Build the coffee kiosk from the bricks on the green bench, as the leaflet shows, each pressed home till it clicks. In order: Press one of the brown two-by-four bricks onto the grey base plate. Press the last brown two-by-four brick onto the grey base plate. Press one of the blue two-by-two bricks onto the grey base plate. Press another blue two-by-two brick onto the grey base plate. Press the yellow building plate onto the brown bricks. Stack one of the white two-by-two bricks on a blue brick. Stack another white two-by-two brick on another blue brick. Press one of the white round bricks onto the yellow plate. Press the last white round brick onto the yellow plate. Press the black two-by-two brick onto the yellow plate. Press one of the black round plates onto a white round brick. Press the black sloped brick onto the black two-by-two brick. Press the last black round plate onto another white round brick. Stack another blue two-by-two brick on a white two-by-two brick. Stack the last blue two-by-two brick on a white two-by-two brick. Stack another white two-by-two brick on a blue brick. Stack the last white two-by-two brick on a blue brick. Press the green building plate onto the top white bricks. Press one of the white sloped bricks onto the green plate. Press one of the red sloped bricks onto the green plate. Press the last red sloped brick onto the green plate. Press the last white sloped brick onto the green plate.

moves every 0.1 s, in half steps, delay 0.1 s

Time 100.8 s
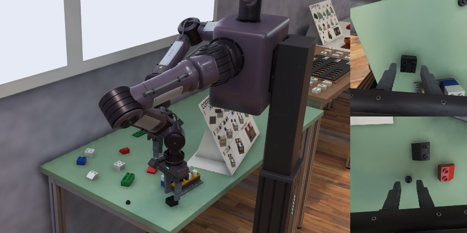C524 R489720663500600500466500406029e520608716 L504720590500600500440500580044e469616532

L503522501
L503516501
hold
hold
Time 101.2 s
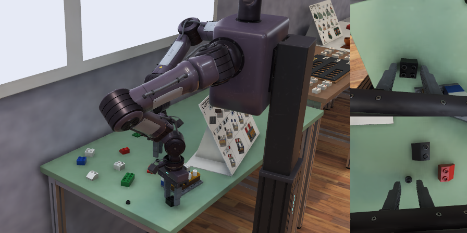C524 R489720663500600500466500406029e520608716 L504725590500600500440500580044e469618533

hold
L503498501500500500460
L503498501500500500460
L503500501500500500460
hold
L502498499500500500465
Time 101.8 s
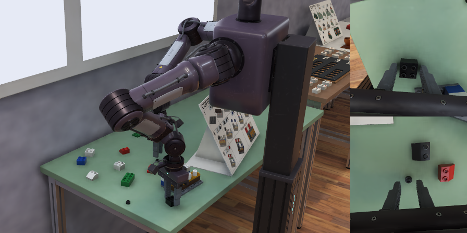C524 R489720663500600500466500406029e520608716 L504725590500600500440500580035e469618533

hold
L503484503
L503460507501498502500
L508442523501492502500
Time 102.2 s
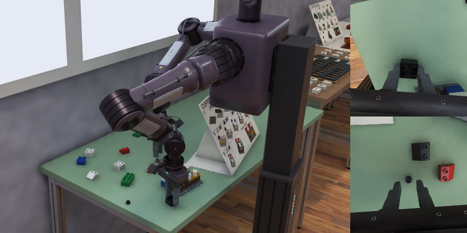C524 R489720663500600500466500406029e520608716 L504724590501600500440500580030e469618533

L515440548498486501500e461502568
L522458571497482499500e450518611
L525484588497478499500
L523504580498480501500
